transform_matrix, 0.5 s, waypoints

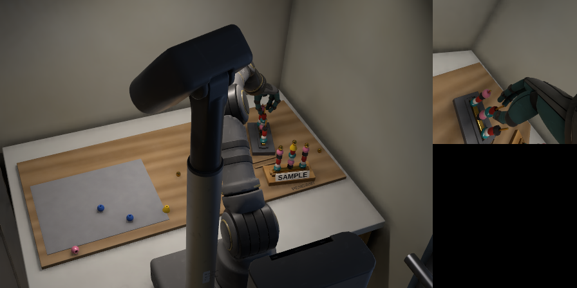R 544 -286 135, 0 -2 -100, 12 -99 2, 17, tips 12 23 104, 20 53 106, 6 54 105. Base. Camera -589 386 1160, 68 -31 -67, -38 -92 5
matrix: 0.993 0.120 0.002 0.544 0.120 -0.993 -0.020 -0.286 -0.001 0.021 -1.000 0.135; gripper: 0.017; thumb: 0.012 0.023 0.104; index: 0.020 0.053 0.106; middle: 0.006 0.054 0.105
base: 0.000 0.000 0.000

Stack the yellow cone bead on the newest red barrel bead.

matrix: 0.970 0.242 0.004 0.517 0.242 -0.970 -0.014 -0.220 0.001 0.015 -1.000 0.175; gripper: 0.034; thumb: 0.012 0.016 0.104; index: 0.020 0.063 0.106; middle: 0.006 0.062 0.105
